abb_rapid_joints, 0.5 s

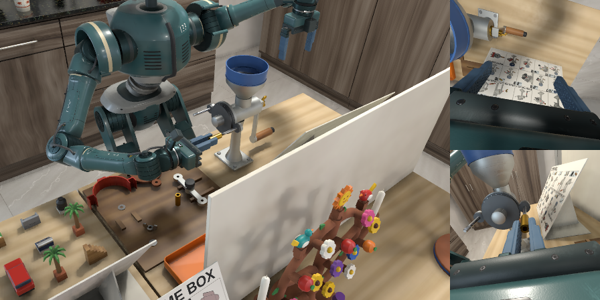R joints 34 38 -30 93 -49 64 -73, 473 -88 974, 0 100 -1, 100 0 0, 14. L joints 128 47 -97 88 116 -111 44, 440 265 1150, 0 0 -100, 0 100 0, 110. Torso joints 330. Base. Camera 1192 -697 1682, -58 54 -62, 64 77 7
T_ROB_R: MoveAbsJ [34.3,38.5,-30.5,93.4,-48.9,64.3,-72.9], vmax, fine, tool0;
T_ROB_R: g_MoveTo 14.1;
T_ROB_L: MoveAbsJ [127.9,47.4,-97.2,88.1,115.7,-111.2,44.1], vmax, fine, tool0;
T_ROB_L: g_MoveTo 110.0;
Set_torso [330.2];
Set_base [0.0,0.0,0.0];

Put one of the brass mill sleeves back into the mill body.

T_ROB_R: MoveAbsJ [34.6,37.9,-31.1,93.8,-49.5,63.5,-72.5], vmax, fine, tool0;
T_ROB_R: g_MoveTo 10.0;
Set_base [-0.1,0.0,0.0];
